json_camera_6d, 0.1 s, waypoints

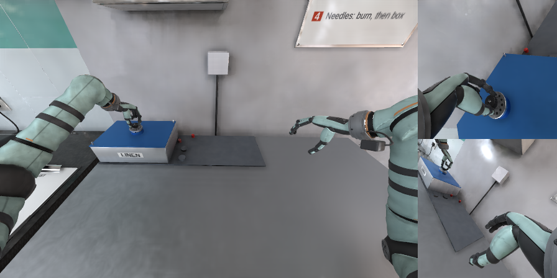R 280 5 417, -25 63 74, -39 -76 52, 62, tips 13 2 105, 18 77 105, 3 77 105. L -314 -63 591, 0 79 61, -28 59 -76, 5, tips 2 -26 105, 24 -50 105, 6 -37 58. Base. Head 1 27. Camera 447, 0 -80 -61
{"right": {"position": [0.280, 0.005, 0.417], "rotation": [-0.887, 0.158, -0.434, -0.388, -0.764, 0.515], "gripper": 0.062, "thumb": [0.013, 0.002, 0.105], "index": [0.018, 0.077, 0.105], "middle": [0.003, 0.077, 0.105]}, "left": {"position": [-0.314, -0.063, 0.591], "rotation": [0.961, 0.166, -0.222, -0.277, 0.586, -0.762], "gripper": 0.005, "thumb": [0.002, -0.026, 0.105], "index": [0.024, -0.050, 0.105], "middle": [0.006, -0.037, 0.058]}, "base": [0.000, 0.000, 0.000], "head": [0.025, 0.473]}

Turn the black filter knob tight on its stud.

{"right": {"position": [0.281, 0.005, 0.418], "rotation": [-0.887, 0.157, -0.435, -0.388, -0.764, 0.516], "gripper": 0.061, "thumb": [0.013, 0.002, 0.104], "index": [0.018, 0.077, 0.105], "middle": [0.004, 0.077, 0.105]}, "left": {"position": [-0.314, -0.064, 0.593], "rotation": [0.958, 0.166, -0.233, -0.286, 0.581, -0.762], "gripper": 0.007, "thumb": [-0.004, -0.027, 0.104], "index": [0.028, -0.054, 0.105], "middle": [0.006, -0.037, 0.058]}, "base": [0.000, -0.001, 0.000], "head": [0.027, 0.474]}
